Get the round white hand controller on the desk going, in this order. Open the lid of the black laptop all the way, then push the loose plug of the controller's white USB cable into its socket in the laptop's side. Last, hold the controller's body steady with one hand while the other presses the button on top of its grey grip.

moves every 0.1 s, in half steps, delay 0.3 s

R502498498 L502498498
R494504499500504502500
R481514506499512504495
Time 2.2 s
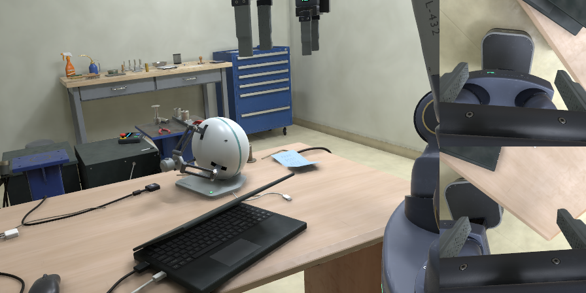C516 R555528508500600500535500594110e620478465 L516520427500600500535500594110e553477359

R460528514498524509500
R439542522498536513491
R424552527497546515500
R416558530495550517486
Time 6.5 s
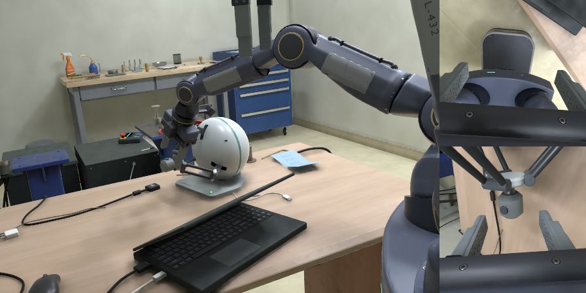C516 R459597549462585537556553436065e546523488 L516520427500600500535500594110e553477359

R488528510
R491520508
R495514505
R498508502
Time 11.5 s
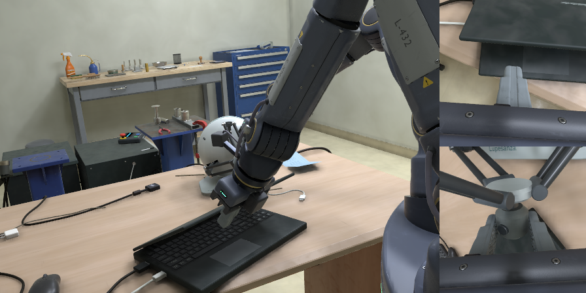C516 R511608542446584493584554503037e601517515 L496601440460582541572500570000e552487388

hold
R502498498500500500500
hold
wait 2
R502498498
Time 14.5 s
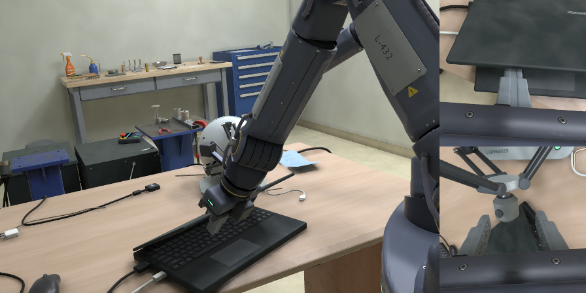C516 R521598543451587495587549500056e606507509 L489607447460582541572500570000e545493394

R577574487499526462490e469510506 L452424550515500513500
R567572487498522468500 L445428555515500515500
R557562489499518474500 L440432560517500515500
R541544492499514482500 L439444563517500515500
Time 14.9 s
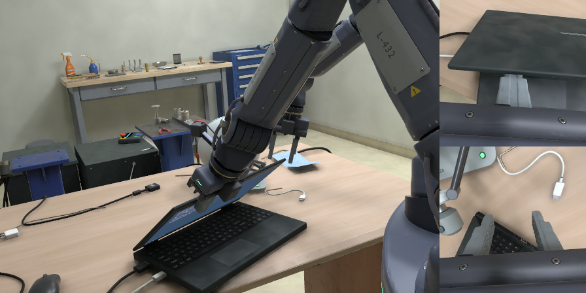C516 R542608540481598500596518477043e601502503 L482594454454576546571500570000e545490390

R527528493500508488500 L435454565517500515500
R513514495501504494500 L433466568515500515500
R504502497502502498505 L433476568515500515500
R500498498500500500500 L432486570517500515500
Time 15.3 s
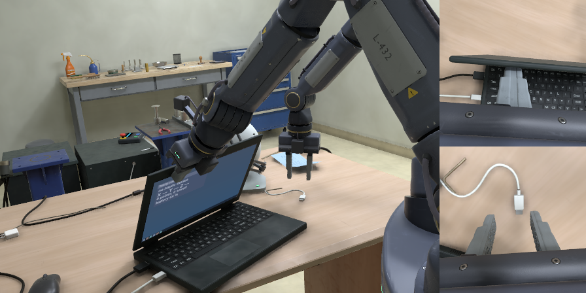C516 R553620539498600500594502466043e596505506 L470582467447565554571500570000e542494393

L431496568517500515500
L431506568515500515500
R502496498500500500497 L433516566515500515500
L435526563515500515500
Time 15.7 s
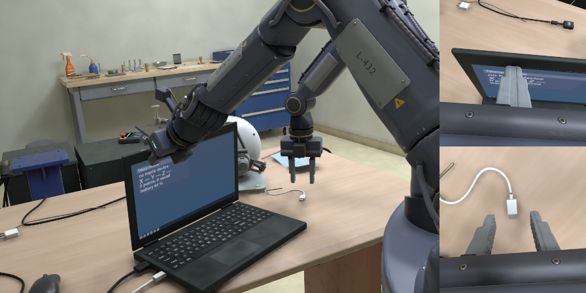C516 R553622539500600500594500465043e595505506 L457578480442555560571500570000e538501399

L440534558515500515500
R500498498500500500507 L452536548513500514500
L462534538512500510500
L471532530510500508500
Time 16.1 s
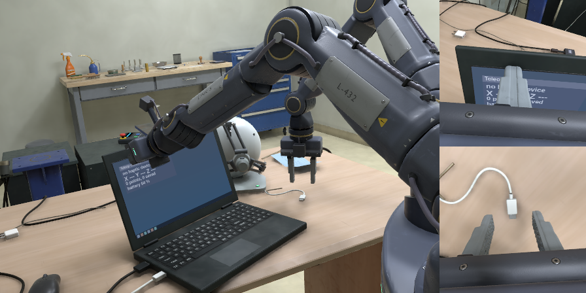C516 R553622539500600500594500465048e595505506 L442581495436541565571500570000e532519411

R502498498 L478528523507500507500
L483524516505500507500
L486518513505500505500
L493510505
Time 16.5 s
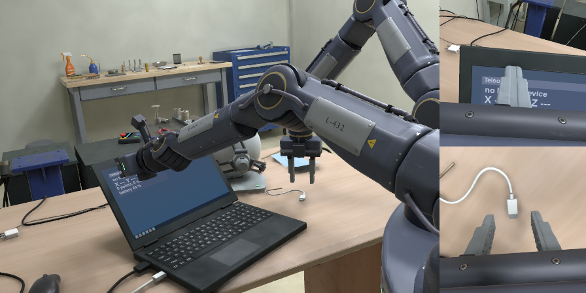C516 R553622539500600500594500465045e595505506 L433588504433531568571500570000e528540417

L500502498
L510490488
L520482478e532464516
L533470461497500496500
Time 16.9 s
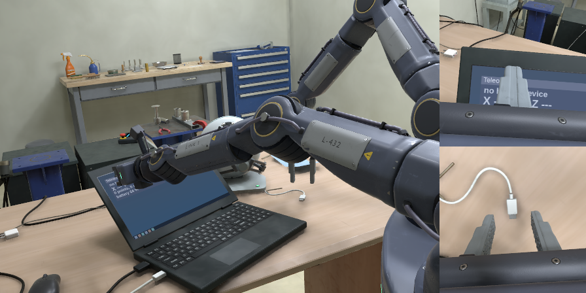C516 R553622539500600500594500465045e595505506 L430592507433526569572500570000e526551418

L541462449492498491500
L545470447485498485500
R502498498 L544486451475500476500
L538494456472500473500
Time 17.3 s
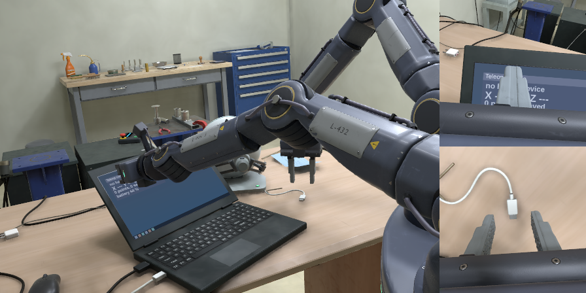C516 R553622539500600500594500465045e595505506 L434589503433527569572500570000e532542420

L535492461472502473500
L534494463472502473500
L531490461472502473500
L533492461472502473500
